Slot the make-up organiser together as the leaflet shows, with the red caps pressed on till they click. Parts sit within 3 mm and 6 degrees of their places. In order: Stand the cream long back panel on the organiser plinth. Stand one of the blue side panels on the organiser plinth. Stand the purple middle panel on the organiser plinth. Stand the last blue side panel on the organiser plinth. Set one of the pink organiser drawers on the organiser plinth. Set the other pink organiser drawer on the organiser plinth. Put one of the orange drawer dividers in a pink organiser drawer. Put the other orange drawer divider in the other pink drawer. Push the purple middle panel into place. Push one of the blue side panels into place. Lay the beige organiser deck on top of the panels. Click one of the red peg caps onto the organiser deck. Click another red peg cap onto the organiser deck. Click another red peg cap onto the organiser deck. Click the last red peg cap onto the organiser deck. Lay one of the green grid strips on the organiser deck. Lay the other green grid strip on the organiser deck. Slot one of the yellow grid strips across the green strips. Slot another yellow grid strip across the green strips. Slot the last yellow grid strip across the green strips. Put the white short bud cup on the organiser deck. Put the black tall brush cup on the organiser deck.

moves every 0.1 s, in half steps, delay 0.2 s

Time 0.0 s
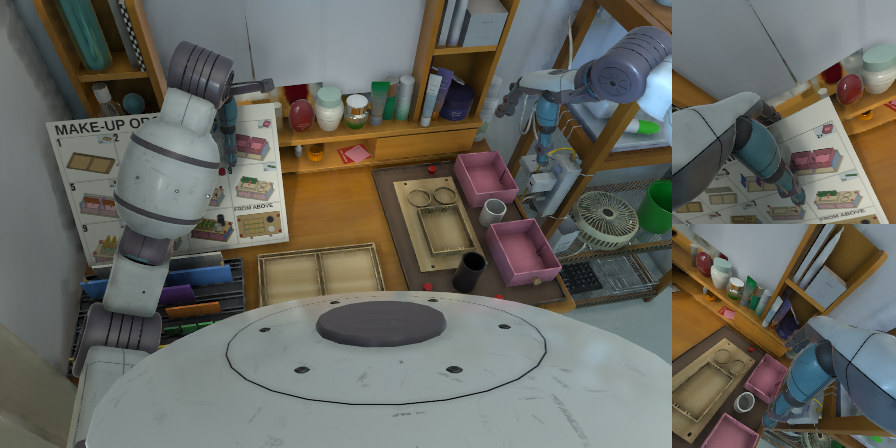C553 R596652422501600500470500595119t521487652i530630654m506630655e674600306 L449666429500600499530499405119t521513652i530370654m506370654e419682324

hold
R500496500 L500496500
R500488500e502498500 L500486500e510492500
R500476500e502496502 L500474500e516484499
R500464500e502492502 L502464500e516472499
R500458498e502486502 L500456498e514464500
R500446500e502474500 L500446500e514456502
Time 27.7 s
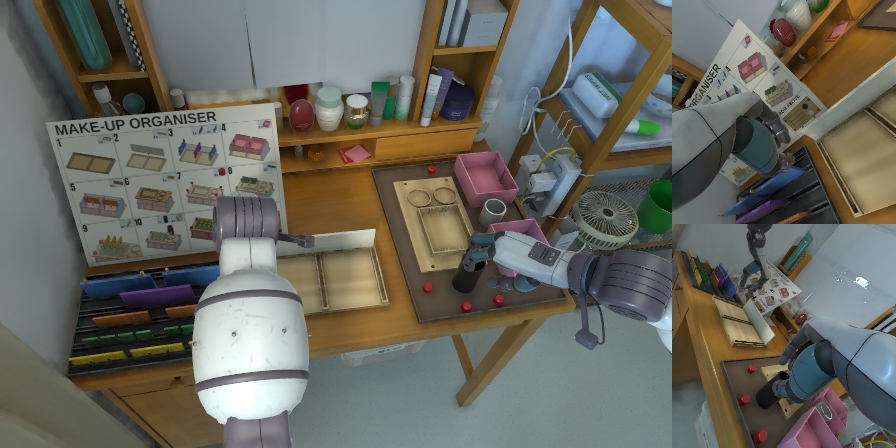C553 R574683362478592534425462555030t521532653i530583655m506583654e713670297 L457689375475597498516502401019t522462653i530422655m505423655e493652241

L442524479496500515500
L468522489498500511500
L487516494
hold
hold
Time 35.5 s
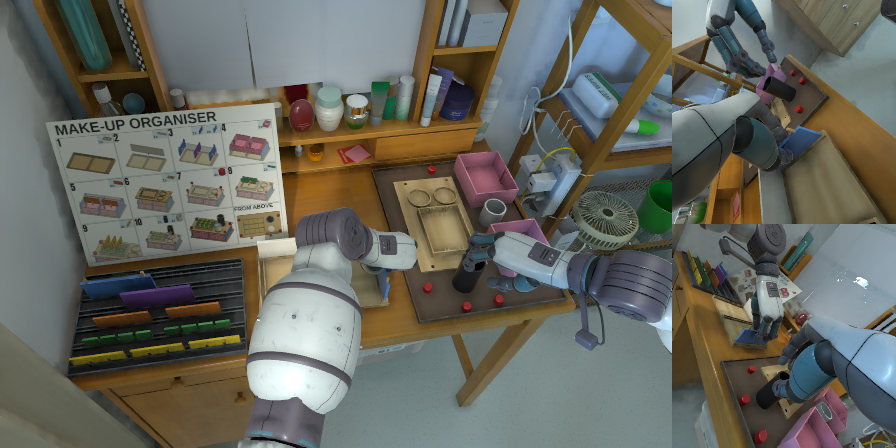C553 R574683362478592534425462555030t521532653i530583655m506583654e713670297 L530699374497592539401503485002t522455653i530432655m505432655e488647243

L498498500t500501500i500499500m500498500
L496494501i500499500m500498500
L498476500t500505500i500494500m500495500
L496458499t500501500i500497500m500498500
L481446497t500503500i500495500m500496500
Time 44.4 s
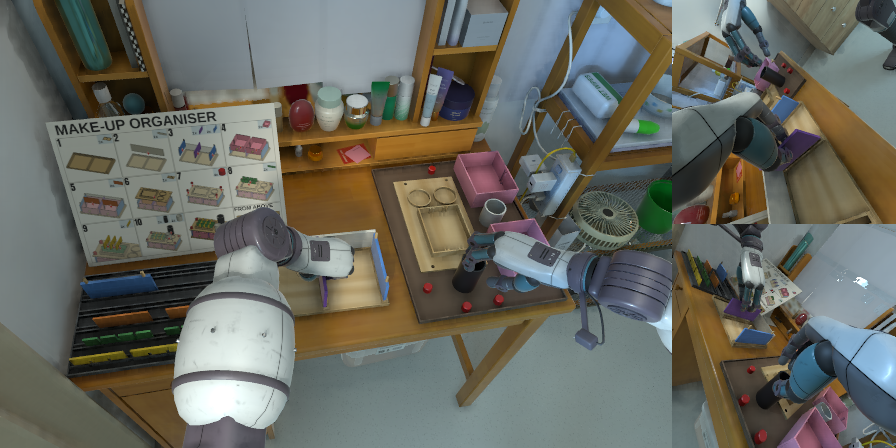C553 R574683362478592534425462555030t521532653i530583655m506583654e713670297 L500695366494593538401500485002t521453653i530431654m506431654e480639236

L501504504506502499500
L500500502504500499500
L500502502
L500504500
L500508500
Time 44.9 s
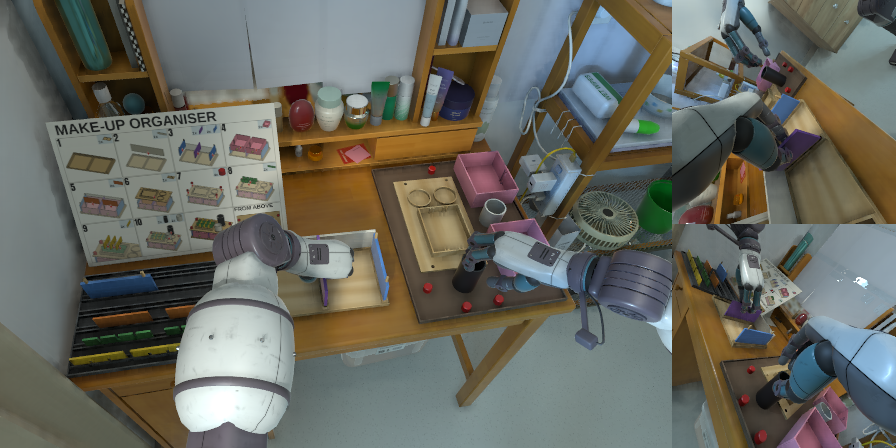C553 R574683362478592534425462555030t521532653i530583655m506583654e713670297 L501696367496591542401502486002t521453653i530431654m506431654e481641235

L500508498
L500506498
L500504498498500500500
L500508500496500499500
L501508504494500499500
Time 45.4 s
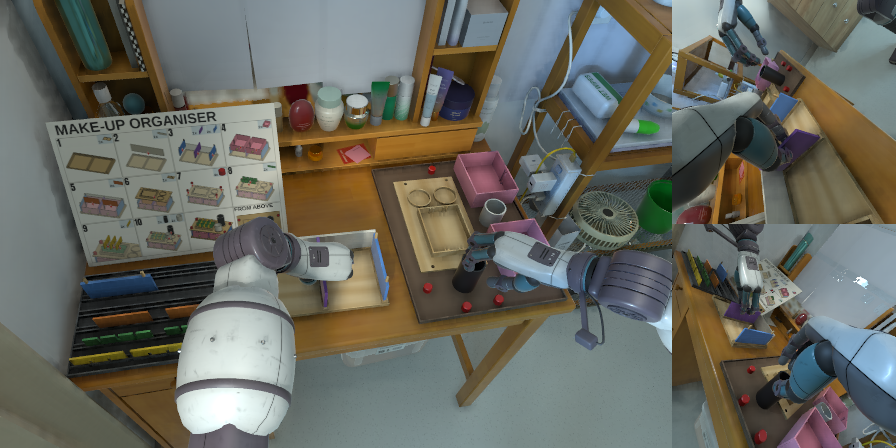C553 R574683362478592534425462555030t521532653i530583655m506583654e713670297 L501697367496591542401502486002t521453653i530431654m506431654e482641234

L499508504
L500504502498500500500t502491497
hold
hold
hold
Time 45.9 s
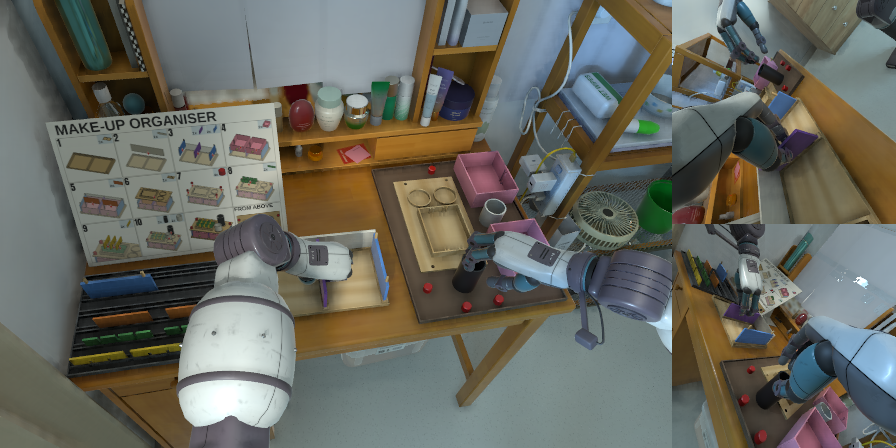C553 R574683362478592534425462555030t521532653i530583655m506583654e713670297 L501699367496592539401502486002t521453653i530431654m506431654e482641237

hold
L500500500t501496499i500503499m500501500
Lt499500500i500500501m500501500
L498498500t500501500i500499500m500499500
hold
Lt500501499i500499499m500498499
L500494500t500501500i500499500m500498500
L500476500t500505500i500495500m500495500
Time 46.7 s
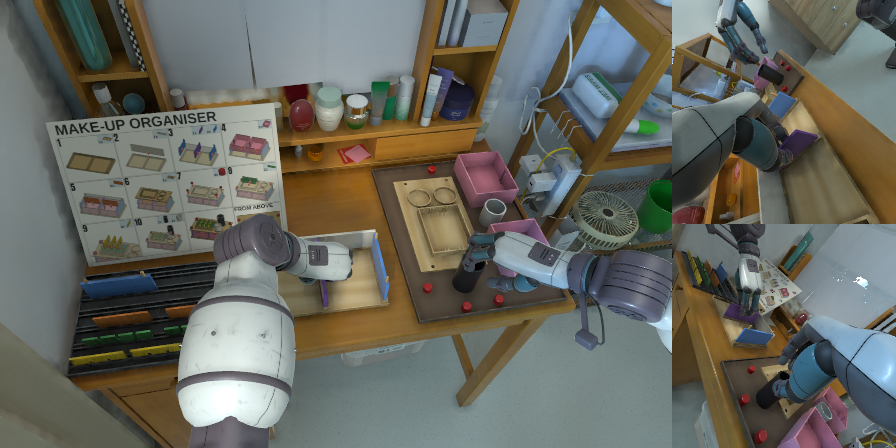C553 R574683362478592534425462555030t521532653i530583655m506583654e713670297 L500699367496592539401502486005t521455653i530430655m506430654e482641237

L496456501t500502500i500498500m500498500
L478444500500498500500t500504500i500495500m500496500
L457444497498492498500t500503500
L439454496498480498500
L429472497500468500500
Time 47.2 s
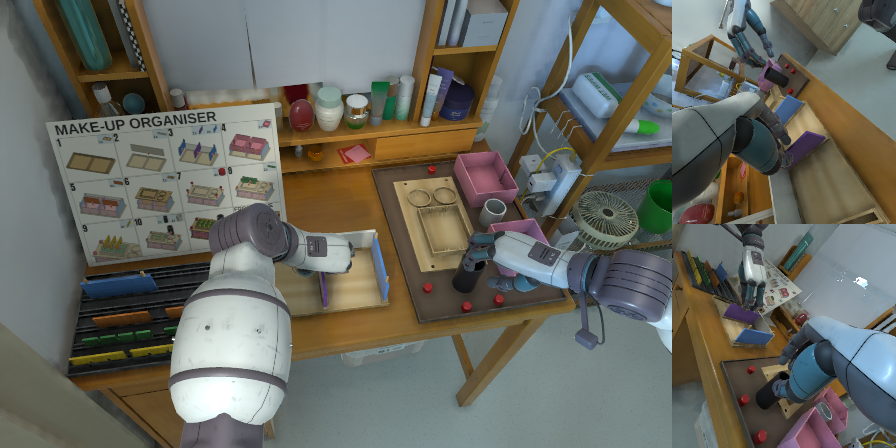C553 R574683362478592534425462555030t521532653i530583655m506583654e713670297 L499691367496592539401502485012t521458653i530426654m506426654e480638236

L424484496500462500500i500499500m500499500
L426486496500462500500
L424490496502462502500
L425494498502462502500
L425496498500460502500
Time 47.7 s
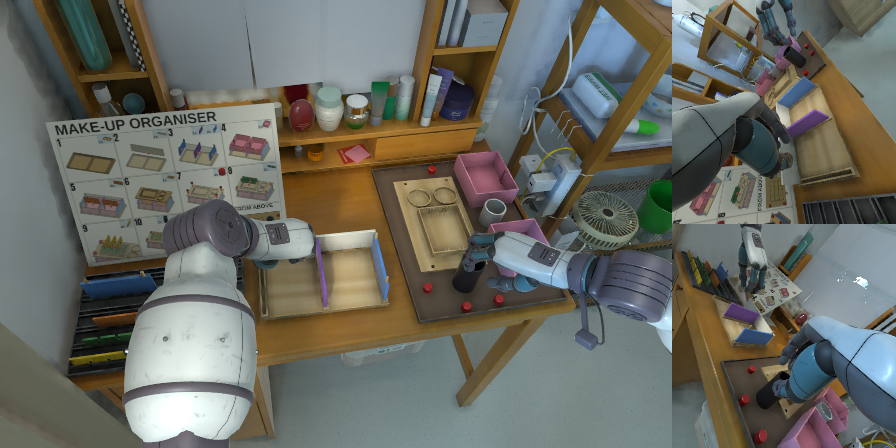C553 R574683362478592534425462555030t521532653i530583655m506583654e713670297 L480683366486593535409502459017t521461653i530423654m506423654e475634230

L424496496500460502500
L424498496500462500500
L425498498500462500500
L425500498500462502500
L425502498500460502500
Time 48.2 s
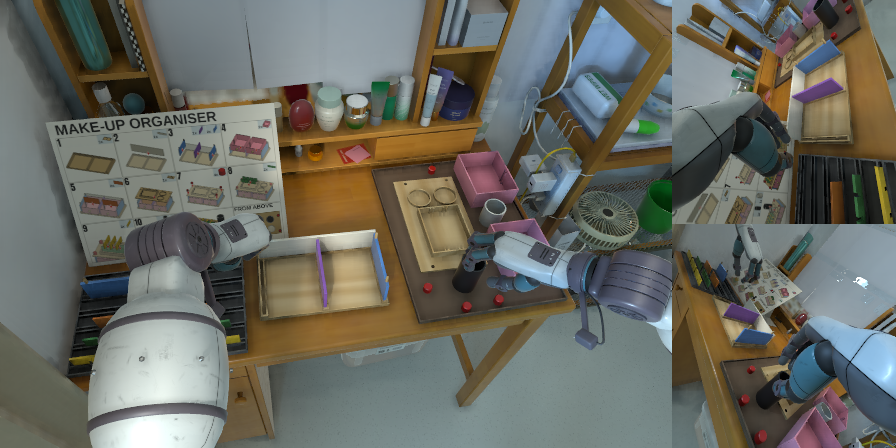C553 R574683362478592534425462555030t521532653i530583655m506583654e713670297 L459682365475593527429501429018t521461653i530423654m506423654e473631225

L423504498500460502500
L423504498500462502500
L425506498500462502500
L425508498500460502500
L425510498500460502500
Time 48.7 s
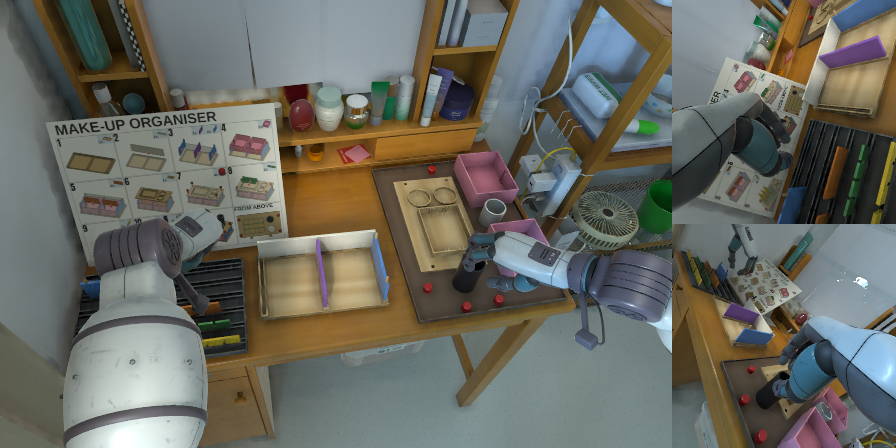C553 R574683362478592534425462555030t521532653i530583655m506583654e713670297 L438683364467593516458501409018t521461653i530423654m506423654e473631225

L425510500500462502500
L425514500500462502500
L425518500500462502500
L431524499498464502500
L437524500498468502500
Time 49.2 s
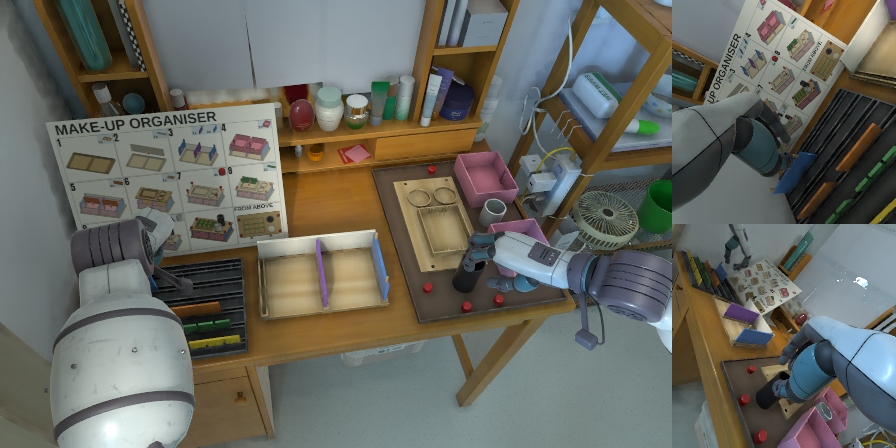C553 R574683362478592534425462555030t521532653i530583655m506583654e713670297 L418685363463593503493501400018t521461653i530423654m506423654e474632231

L455528499500480502500
L472528501500490502500
L488520500
hold
hold
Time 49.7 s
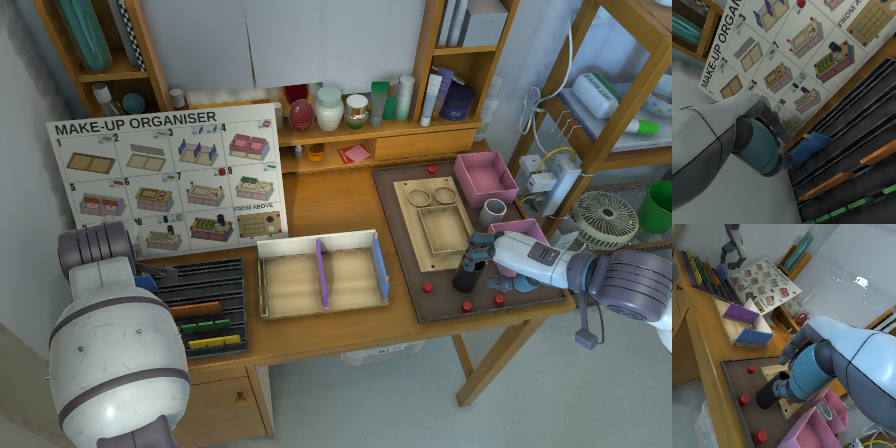C553 R574683362479592534425462555030t521532653i530583655m506583654e713670297 L403692363464593494517500401018t521461653i530423654m506423654e477634240

hold
hold
L498518500
L498534498
L500540500
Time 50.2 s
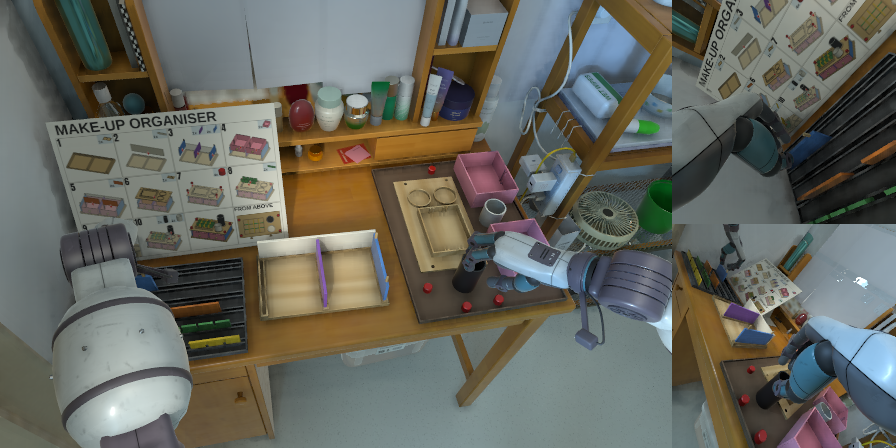C553 R574683362478592534425462555030t521532653i530583655m506583654e713670297 L403693363463593494516500401018t521461653i530423654m506423654e477635240

L498532500i500501500m500501500
L500520500t500497500i500504500m500504500
L502510500
Li500504500m500504500
Lt500497500i500505500m500504500
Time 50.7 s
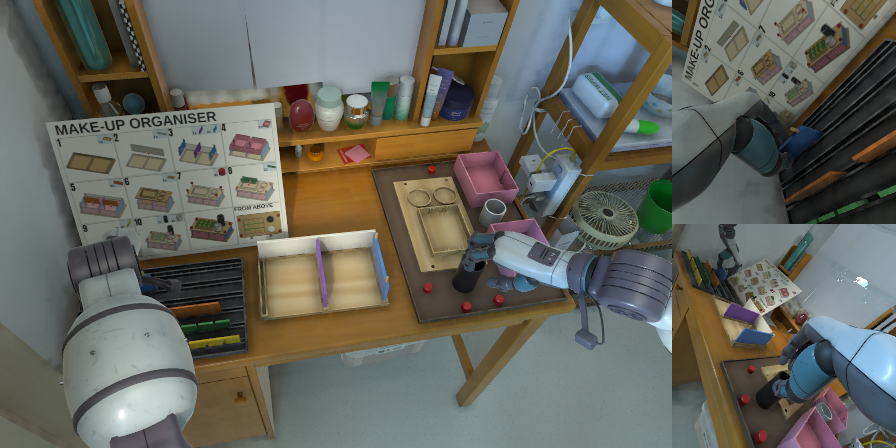C553 R574683362478592534425462555030t521532653i530583655m506583654e713670297 L403701362463593494516500401014t521460653i530425654m506425654e479637242

Lm500504500
Lt500497500i500505500m500504500
Lt500497500i500505500m500505500
Li500505500
L500496500t500501500i500501499m500499500
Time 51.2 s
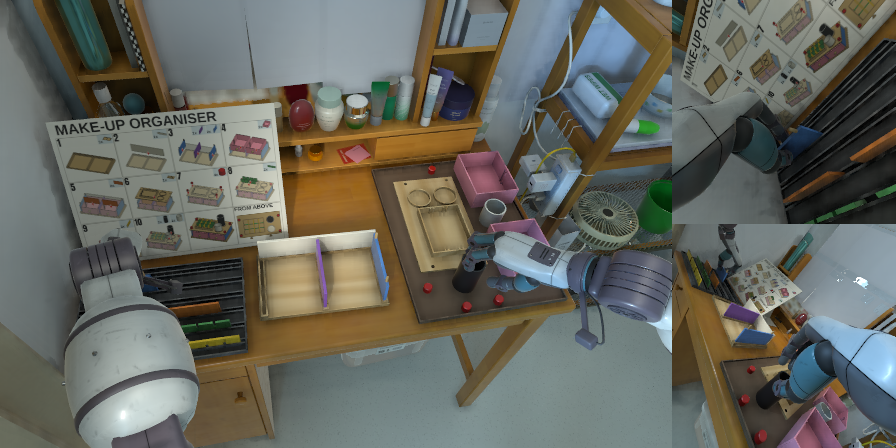C553 R574683362478592534425462555030t521532653i530583655m506583654e713670297 L403701362463593494516500401005t521456653i530430655m506430654e479637242

L504480499t501496499i500503499m500500499
L510464500500502500500t501491498i499505498m500501499
L528458499500512500500t501489497i499506498m500503499
L546464499500524500500
L552472498500532500500t501490497i500508497m500505498
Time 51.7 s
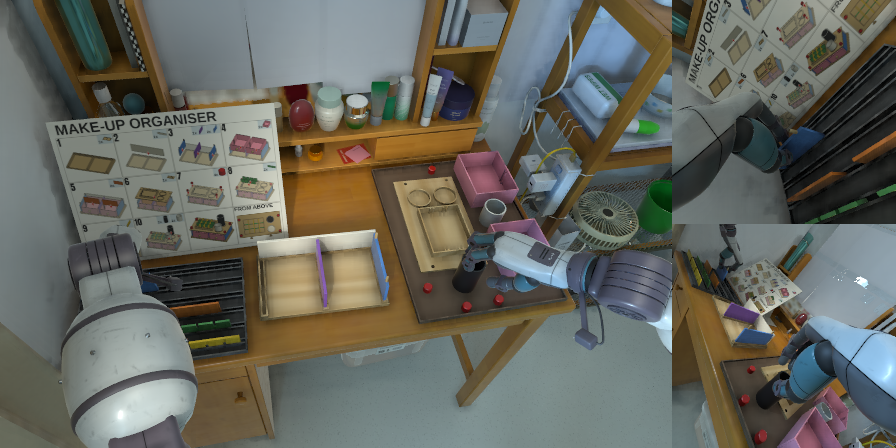C553 R574683363478592534425462555030t521532653i530583655m506583654e713670297 L404697362463593494516500401003t522456653i530433655m506432654e478636240

L551480500500536500500
L549486500500538500500
L549486500500538498500
L548486498500538498500
L551488500500538498500
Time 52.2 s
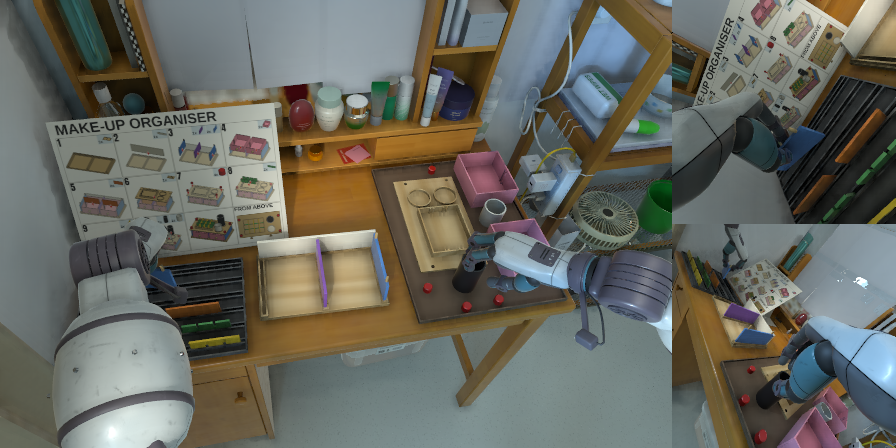C553 R574683362478592534425462555030t521532653i530583655m506583654e713670297 L418690363462592506484500401001t521455653i530433655m505432654e474632230

L550492498500538498500
L551490500500538498500
L551492500500536498500
L551492500500536498500
L551494500498538498500
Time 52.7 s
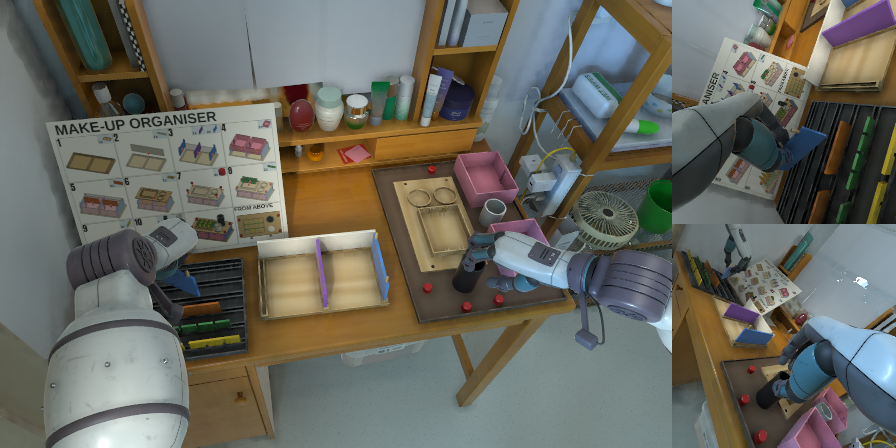C553 R574683362478592534425462555030t521532653i530583655m506583654e713670297 L431687363466592517455500411001t521455653i530433655m505433654e473630227

L549494500500538500500
L549496502500538500500
L549498500500538498500
L549498502498538498500
L551502500498538498500
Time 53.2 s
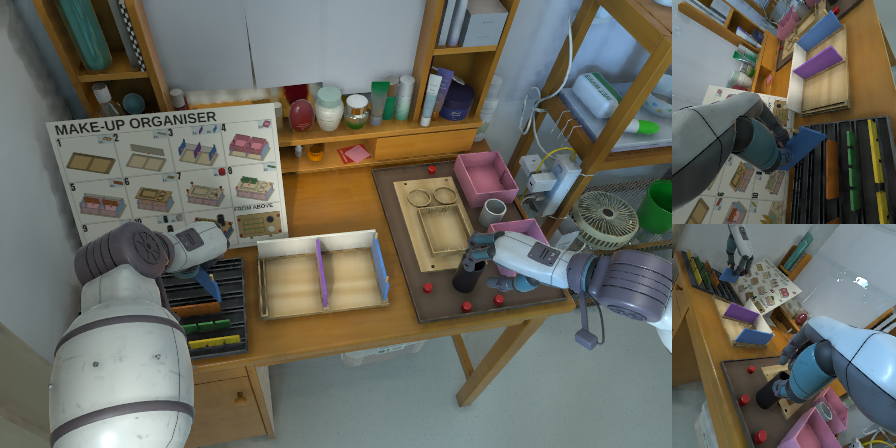C553 R574683362478592534425462555030t521532653i530583655m506583654e713670297 L446685363474592529425500434001t521455653i530433655m505433654e473630228

L551504502500538498500
L549506502500536500500
L549508502498536500500
L549514500498538500500
L547520503498534498500
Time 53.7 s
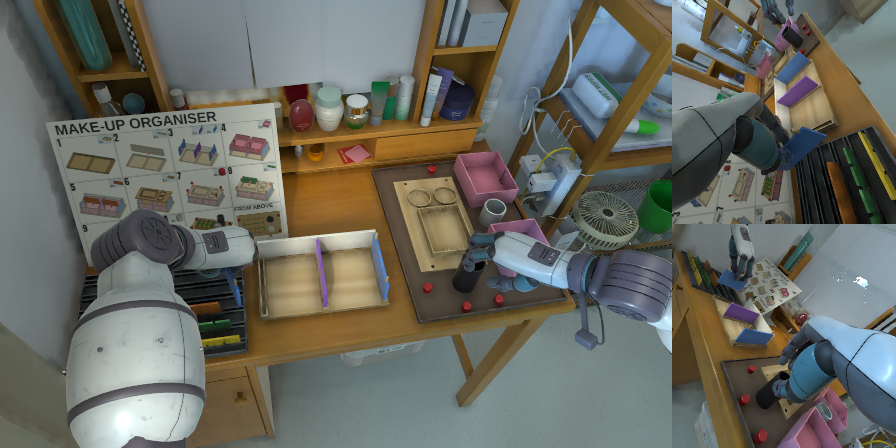C553 R574683362478592534425462555030t521532653i530583655m506583654e713670297 L458686363484592535409500459001t521455653i530433655m505433654e473631232

L541526503500528498500
L529530501500518500500
L518530499e505506507
L506518499498500500500e500500502
hold
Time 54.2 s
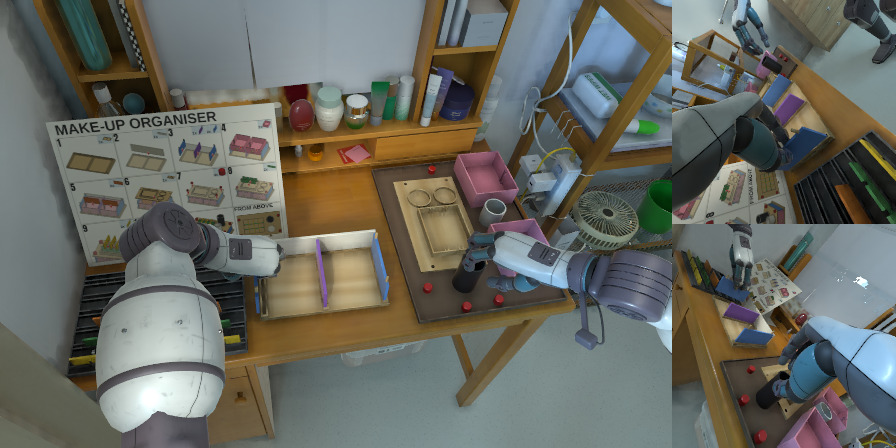C553 R574683363478592534425462555030t521532653i530583655m506583654e713670297 L470692364494592538401500486001t521455653i530433655m505433654e476633238

hold
hold
hold
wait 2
L501500504506502497500
L501500506509502492500
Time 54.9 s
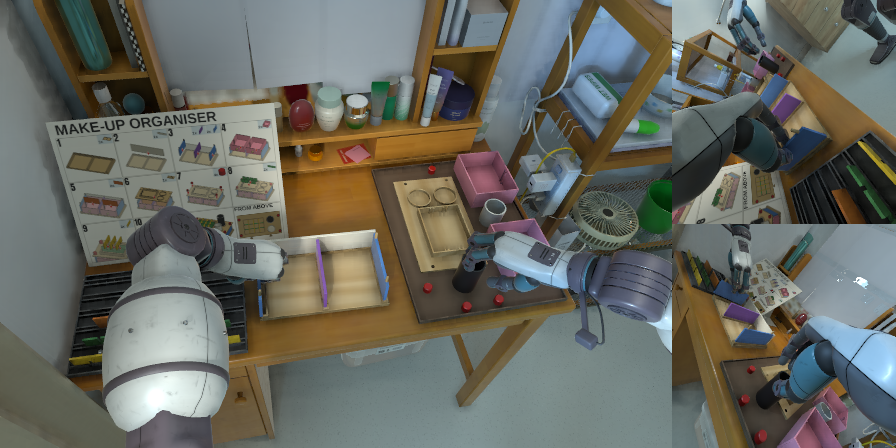C553 R574683362478592534425462555030t521532653i530583655m506583654e713670297 L470694364494593537401500486001t521455653i530433655m505433654e476633238

L501502504509502492500
L501500504509502494500
hold
L502500502
L502504502
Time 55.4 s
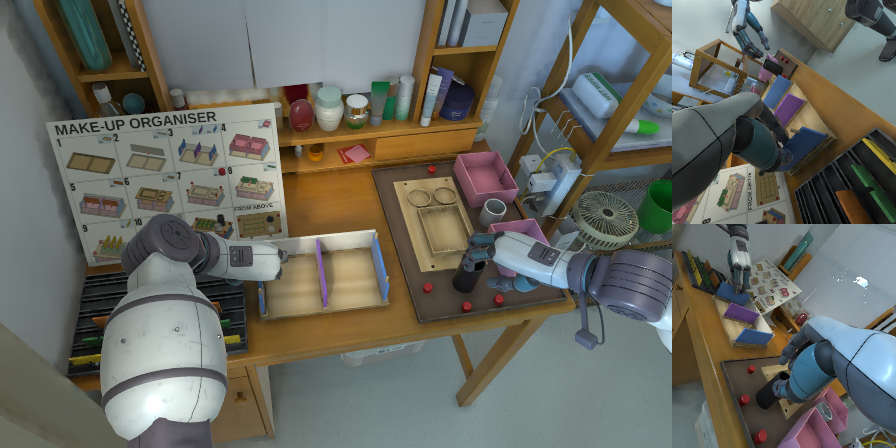C553 R574683362478592534425462555030t521532653i530583655m506583654e713670297 L471694365499590544401505487001t521455653i530433655m505433654e477635238

L500508500
L500508498
L500506498
L502506498498500498500
L500508500496500499500
